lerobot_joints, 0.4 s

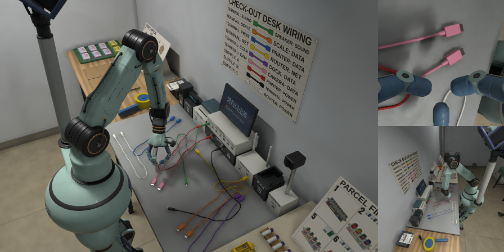R joints -22 40 129 152 -37 56, 260 38 61, -30 -40 -87, -95 19 24, 24, tips 0 -20 133, 17 10 133, -18 10 133. Torso joints 322. Base. Camera -78 -919 1112, 36 68 -63, 88 -47 0
{"j1.pos": -21.7, "j2.pos": 39.6, "j3.pos": 129.1, "j4.pos": 152.3, "j5.pos": -37.3, "j6.pos": 56.2, "grip.pos": 17, "thumb_x.pos": 0.0, "thumb_y.pos": -19.6, "thumb_z.pos": 132.7, "index_x.pos": 17.4, "index_y.pos": 9.9, "index_z.pos": 132.8, "middle_x.pos": -17.5, "middle_y.pos": 10.3, "middle_z.pos": 132.7, "t1.pos": 321.8, "forward.pos": 0.0, "left.pos": 0.0, "turn_left.pos": 0.0}

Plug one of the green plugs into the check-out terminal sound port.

{"j1.pos": -20.8, "j2.pos": 42.0, "j3.pos": 129.2, "j4.pos": 151.6, "j5.pos": -35.3, "j6.pos": 57.2, "grip.pos": 17, "thumb_x.pos": 0.0, "thumb_y.pos": -19.6, "thumb_z.pos": 132.7, "index_x.pos": 17.5, "index_y.pos": 10.1, "index_z.pos": 133.1, "middle_x.pos": -17.6, "middle_y.pos": 10.4, "middle_z.pos": 132.6, "t1.pos": 321.9, "forward.pos": 0.1, "left.pos": 0.0, "turn_left.pos": 0.0}
